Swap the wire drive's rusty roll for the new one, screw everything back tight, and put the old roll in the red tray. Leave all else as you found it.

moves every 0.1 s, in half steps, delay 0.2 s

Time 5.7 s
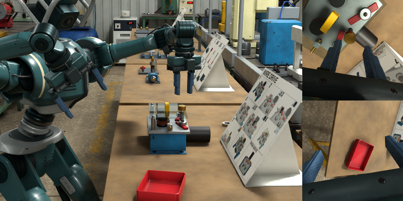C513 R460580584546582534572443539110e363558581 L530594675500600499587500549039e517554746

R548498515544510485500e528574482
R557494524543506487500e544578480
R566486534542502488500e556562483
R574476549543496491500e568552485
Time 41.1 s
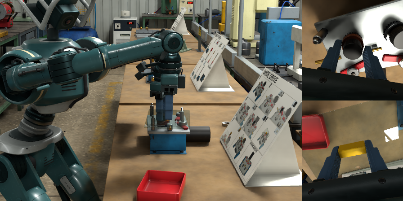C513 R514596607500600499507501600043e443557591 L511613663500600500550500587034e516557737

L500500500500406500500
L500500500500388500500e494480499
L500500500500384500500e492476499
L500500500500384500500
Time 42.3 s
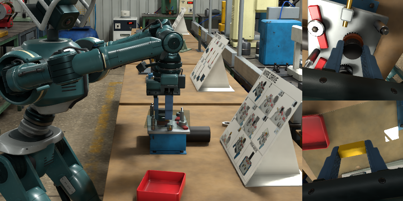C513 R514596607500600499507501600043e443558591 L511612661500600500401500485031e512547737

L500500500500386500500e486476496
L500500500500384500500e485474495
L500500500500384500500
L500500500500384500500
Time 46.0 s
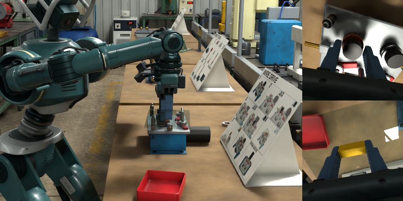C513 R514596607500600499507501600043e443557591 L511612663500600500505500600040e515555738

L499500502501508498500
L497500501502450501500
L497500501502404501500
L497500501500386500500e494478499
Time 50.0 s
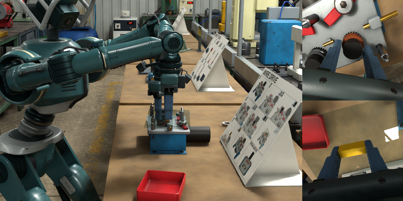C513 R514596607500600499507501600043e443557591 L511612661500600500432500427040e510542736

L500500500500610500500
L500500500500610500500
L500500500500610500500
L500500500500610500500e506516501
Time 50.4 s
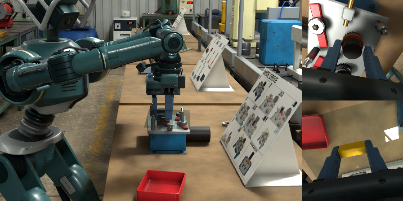C513 R514596607500600499507501600043e443558591 L510612662500600500400500503040e512547737

L500500500500610500500e506514501
L500500500500610500500e506516501
L500502500500610500500e504518500
L500500500500610500500e504516500
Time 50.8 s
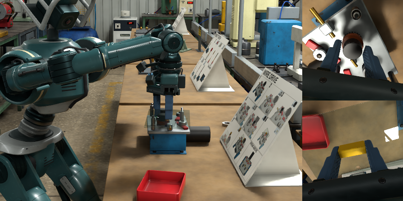C513 R514596607500600499507501600043e443557591 L510612663500600500436500577040e514551737

L500498500500612500500e505516498
L500500500500602500460e505514498
L500500500500558500500
L500500500500506500500
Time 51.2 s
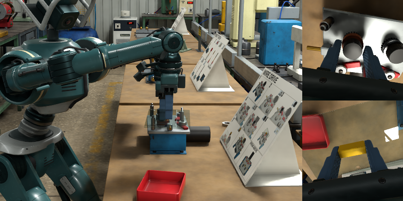C513 R514596607500600499507501600043e443557591 L511612663500600500515500599039e515555737

L500500500500450500500
L500500500500404500500
L500500500500388500500
L500500500500386500500e492478499
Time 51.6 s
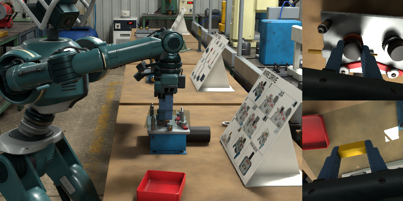C513 R514596607500600499507501600043e443557591 L511612663500600500504500600030e516556737

L498500499500384500500
L498500499500384500500
L498500499500386500500
L498500499500386500500
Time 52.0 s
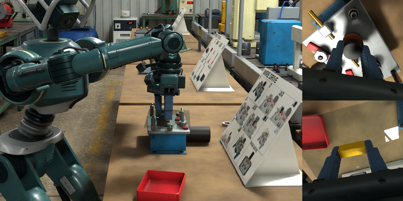C513 R514596607500600499507501600043e443558591 L510612662500600500425500566030e514552737

L498500499500386500500e490476498
L497500501500384500500e488472497
L498500499500384500500e488474497
L498500499500384500500e488476497
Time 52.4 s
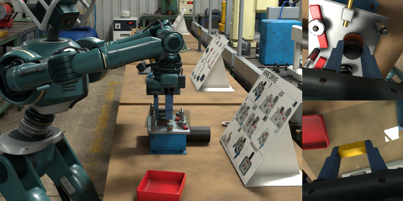C513 R514596607500600499507501600043e443557591 L511612661500600500401500484030e513548737

L498500499500386500500e486476496
L498500499500386500500e485476495
L498500499500384500500e485474495
L498500499500386500500e484474493
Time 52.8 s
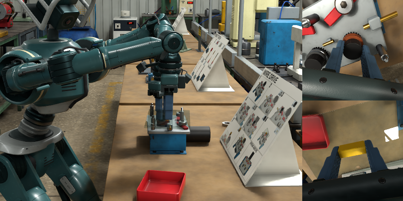C513 R514596607500600499507501600043e443557591 L512612661500600500450500413030e510542736

L498498499500386500500e482472492
L498496499500384500500e479472493
L498494499498384499500e477470492
L497492501500386500500e474470490
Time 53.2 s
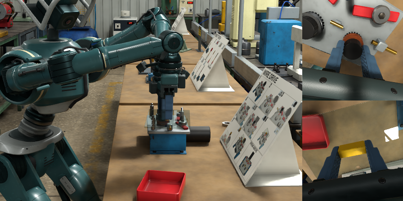C513 R514596607500600499507501600043e443557591 L513612662500600500536500407030e506536734

L499492502500386500500
L500496500500392500500
L500498500500434500500
L500498500500478500500
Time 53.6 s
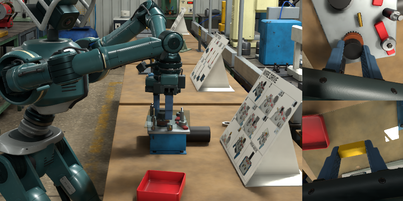C513 R514596607500600499507501600043e443558591 L513611663500600500595500468030e500530732

hold
hold
L500480500500506500500
L503456503500512500500
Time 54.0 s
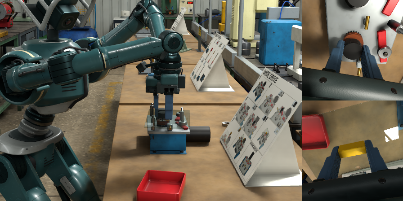C513 R514596607500600499507501600043e443558591 L512610663500600500599500487030e498528731

L515438520500522500500
L528436539500534500500
L543462561500540500500
L551498578500540500500
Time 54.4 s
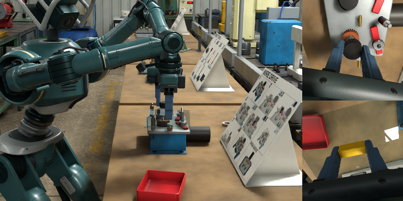C513 R514596607500600499507501600043e443558591 L515600666500600500597500474030e498526734

L553524581502540501500
L551538576502540501500
L549542572501538498500e533544568
L550542575501540498500
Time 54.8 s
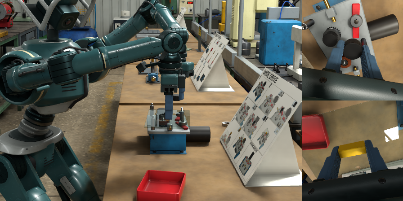C513 R514596607500600499507501600043e443558591 L526601682499600500584500445030e503528750

L551542578500540500500
L551542578500540500500e518554567
L550544573500540500500e517558560
L548550568500538500500
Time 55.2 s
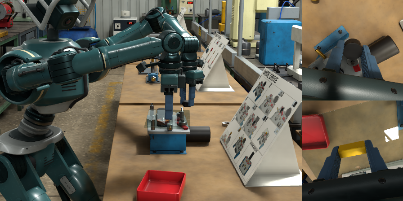C513 R514596607500600499507501600043e443557591 L537610698500600500563500422030e509537765

L541562560501540498500
L532574550501540498500
L520574533500534500500e510554522
L510564516500524500500
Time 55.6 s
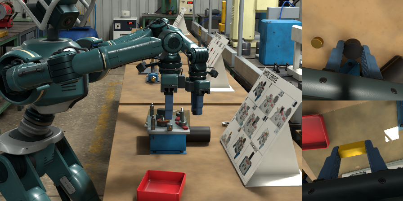C513 R514596607500600499507501600043e443557591 L547623712500600500536500407030e511549777

L506548507501514498500
L504530502
L500514500
L500504500500500500516
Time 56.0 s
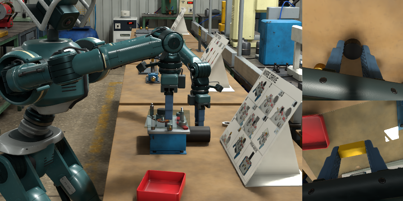C513 R514596607500600499507501600043e443558591 L549636715500600500521500402030e513558779

hold
hold
hold
hold
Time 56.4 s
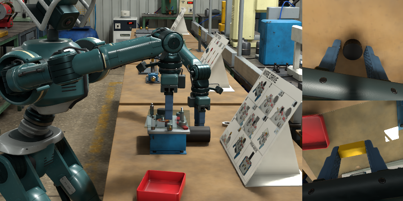C513 R514596607500600499507501600043e443558591 L549637716500600500521500402046e514559779

hold
L499468502
L497436501500500500505
L494416495500504500500
L490410484499506502500
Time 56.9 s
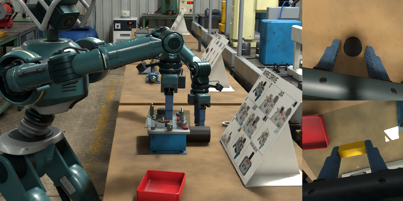C513 R514596607500600499507501600043e443558591 L549632716500600500521500402046e513558779

L481412469499506502500
L472422455500506500500
L464436440500506500500e498460460
L454452431502506501500
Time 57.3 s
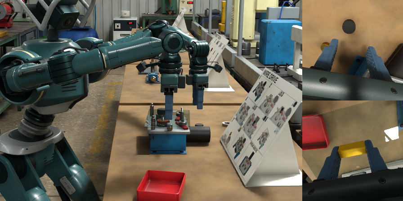C513 R514596607500600499507501600043e443558591 L546613711500600499517499401051e511551779

L448468422500506500500
L444482415500506500500
L442488415500506500500
L441488416499506502500
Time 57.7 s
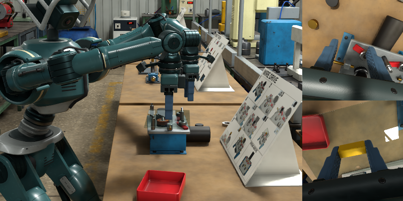C513 R514596607500600499507501600043e443557591 L535603694500600500512500401051e511543769

L441490416499508502500
L440494418500508500500
L443504422498506499500e488488429
L447520428497506501500
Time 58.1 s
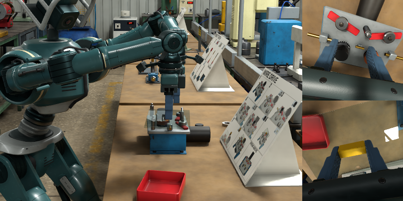C513 R514596607500600499507501600043e443557591 L522601676500600500507501400051e511540753

L466546449500504500500
L482568472500504500500
L493562490
L498544499
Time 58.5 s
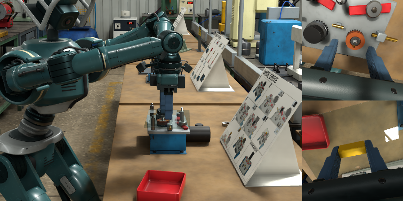C513 R514596607500600499507501600043e443557591 L512608662500600501503501400051e509540738

L500524500
hold
hold
hold
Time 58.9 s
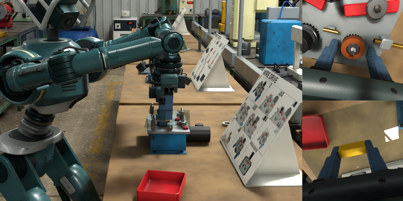C513 R514596607500600499507501600043e443557591 L512616661500600500502500400051e511545736

L502496501500500500496
L504494502500500500460
L502496501500500500460
L500500500500500500460
hold
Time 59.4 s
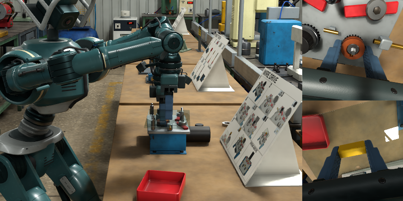C513 R514596607500600499507501600043e443557591 L512616661500600500502500400038e511545736

L500496500
L502482501
L500464500500506500500
L497454501500532500500
L490454502500562500500
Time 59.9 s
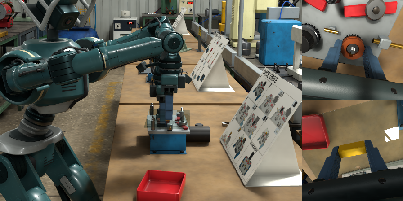C513 R514596607500600499507501600043e443557591 L512614661500600500502500400038e511544736

L473466506500586500500
L455480508500602500500
L446502508500610500500e506508507
L446518508500610500500e508514501
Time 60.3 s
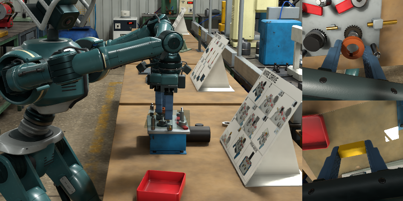C513 R514596607500600499507501600043e443557591 L509605662500600500460500408038e511542738

L448526509500608500500e510522498
L448530509499610502500e511528496
L450534508499610502500
L453540507500610500500
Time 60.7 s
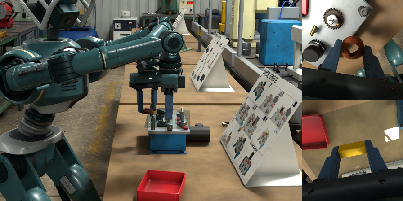C513 R514596607500600499507501600043e443557591 L496608664500600500405500469038e512546738

L459546508500610500500
L467550509502608501500
L475552506502608501500e508536488
L480554504500610500500e505536489
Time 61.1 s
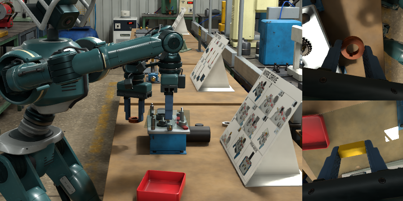C513 R514596607500600499507501600043e443557591 L485617667500600500414500551038e515554736

L488556501500604500500e506538492
L496554500500590500500e505536494
L500544500500554500500
L499532502500518500500
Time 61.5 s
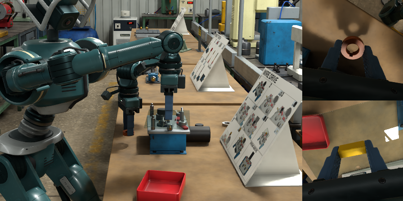C513 R514596607500600499507501600043e443558591 L481629669500600501479500598038e516562734

L499516502
L500504500500500500515
L500500500500500500513
L500500500
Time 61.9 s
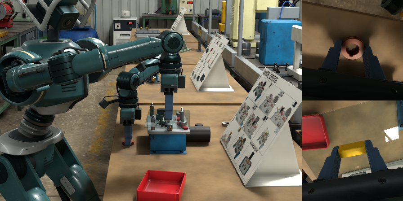C513 R514596607500600499507501600043e443558591 L481636669500600500503500600038e517567733

hold
hold
hold
L500466500500492500515
L500428500500484500500
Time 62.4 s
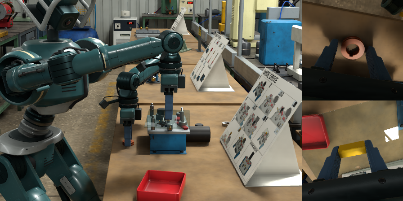C513 R514596607500600499507501600043e443558591 L481636669500600500503500600051e517567733

L497406501500476500500
L499398502500466500500
L506394505500462500500
L517394510500462500500e489442526
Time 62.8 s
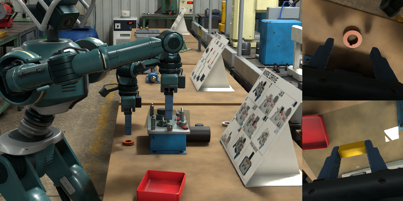C513 R514596607500600499507501600043e443558591 L481623669500600500492500600066e516560734

L543414526500464500500e495454546
L569442542500464500500
L584480551502462501500
L590508554502462501500
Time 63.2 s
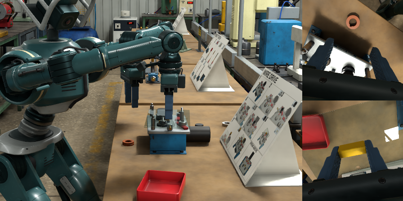C513 R514596607500600499507501600043e443557591 L486601671501600500464500593066e514548741

L591522556500462500500
L589528555500462500500
L587530555501464498500
L586528552501464498500e497516551
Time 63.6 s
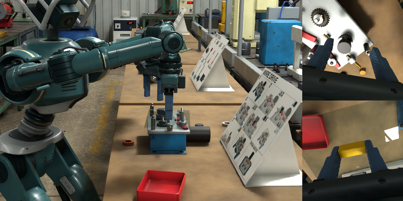C513 R514596607500600499507501600043e443557591 L505600683500600500438500578066e516551757

L586526552500462500500e495514546
L587524555500462500500
L586524558501464498500
L586524558501464498500
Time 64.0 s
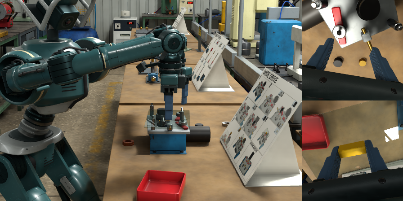C513 R514596607500600499507501600043e443558591 L525606695500600500418500557066e515555769

L588524557500462500500
L592526559501462498500
L592530559501462498500
L589532555500464500500
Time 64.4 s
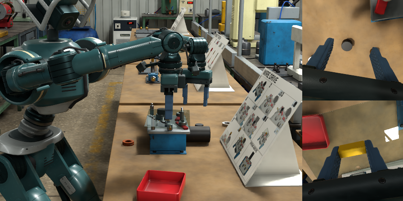C513 R514596607500600499507501600043e443558591 L544612707499600500405499531066e515560776

L588532553500464500500e504512491
L583536549501464498500
L567552541501464498500
L548572530501466498500
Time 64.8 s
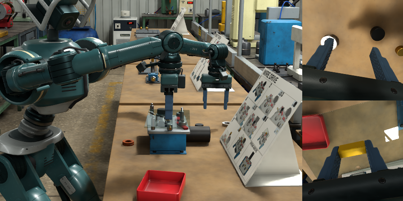C513 R514596607500600499507501600043e443558591 L565619720499600500400499503066e516564776

L528570515501476498500
L510554502499490497500
L501530498
hold
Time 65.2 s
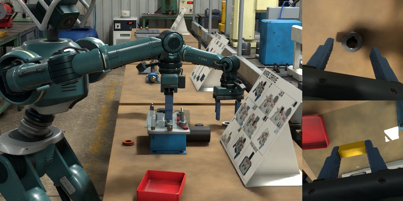C513 R514596607500600499507501600043e443558591 L576633727499600501402499479066e517570772

L501500498500500500500
hold
hold
L498502499500500500481
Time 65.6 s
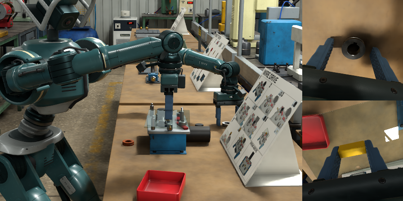C513 R514596607500600499507501600043e443558591 L576636727500600500403500477066e518572772

L496502498500500500460
L498502499500500500460
L500500500500500500460
L500500500500500500460
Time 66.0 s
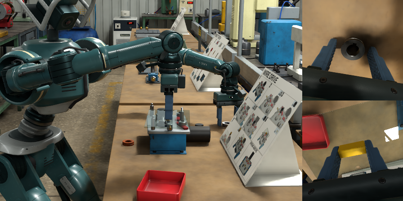C513 R514596607500600499507501600043e443558591 L576637726500600500403500477051e518572772

L501500498500500500490
L501500498500500500490
L498494499500502500490
L495466498500512500500
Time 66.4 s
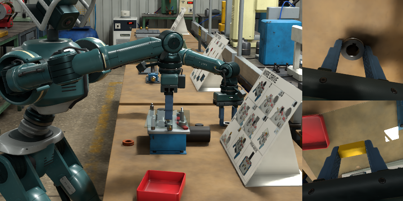C513 R514596607500600499507501600043e443558591 L576637726500600500403500477038e518572772

L490434493500522500500
L473418477500534500500
L457420459500544500500
L446436445500548500500
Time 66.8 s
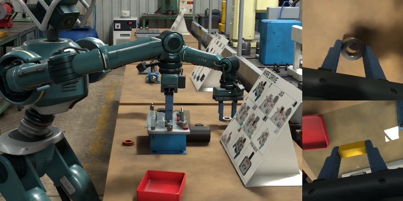C513 R514596607500600499507501600043e443558591 L575629725500600500401500486038e517569773

L437454435500548500500e499472488
L435464431502548501500e500474480
L433466430501548503500e503478475
L429466429499548502500
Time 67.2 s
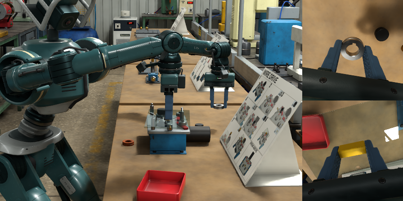C513 R514596607500600499507501600043e443558591 L563615714501600500402501522038e516562773

L425466429500548500500
L424466431500546500500
L425466429499548502500
L427468428499548502500
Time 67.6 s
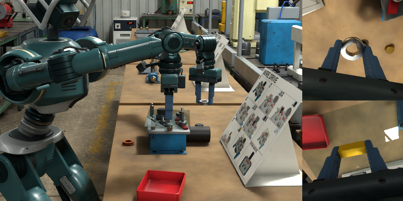C513 R514596607500600499507501600043e443557591 L547608699501600501417500556038e517558767

L427468428500548500500
L427470428500548500500e494478440
L425474427499548502500e491478437
L426490425499546502500
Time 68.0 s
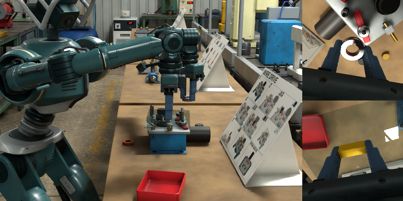C513 R514596607500600499507501600043e443557591 L531600683501600500443500582038e517554756

L431512429500546500500
L449546448500546500500
L467568470499542502500
L485566489497526501500
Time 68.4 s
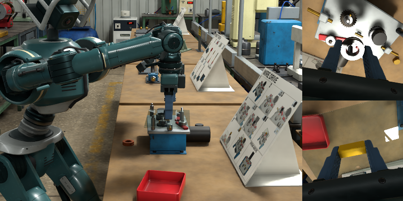C513 R514596607500600499507501600043e443557591 L515598667500600501477500597038e515552741

L496548498498510499500
L500524500
hold
hold
